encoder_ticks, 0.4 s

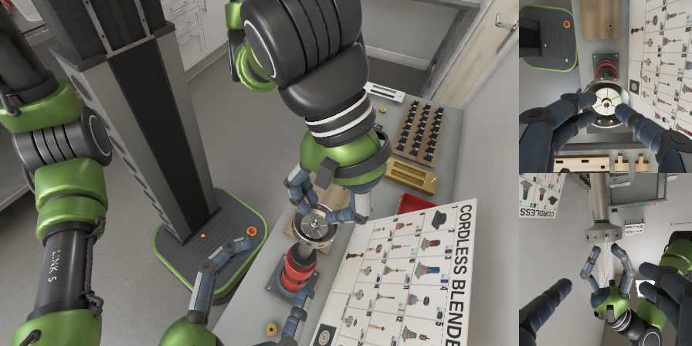R joints 30 -2 96 -91 80 4, 474 -186 1121, 2 100 -1, -100 2 0, 72, tips 0 -45 146, 12 44 147, -12 44 147. L joints -42 16 111 -26 -95 -147, 474 -70 1117, -1 0 -100, 100 2 -1, 19, tips 0 19 146, 12 -18 147, -12 -18 147. Torso joints 772. Base. Camera 521 -265 1434, -38 47 -79, 78 63 0
2394,2025,3139,1013,2953,2088,72,0,-45,146,12,44,147,-12,44,147,1570,2229,3316,1751,962,376,19,0,19,146,12,-18,147,-12,-18,147,772,0,0,2048

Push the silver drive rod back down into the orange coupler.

2394,2025,3139,1013,2953,2088,72,0,-46,146,12,44,147,-12,43,146,1541,2212,3336,1736,948,394,26,0,22,146,12,-22,147,-12,-22,147,772,0,0,2048
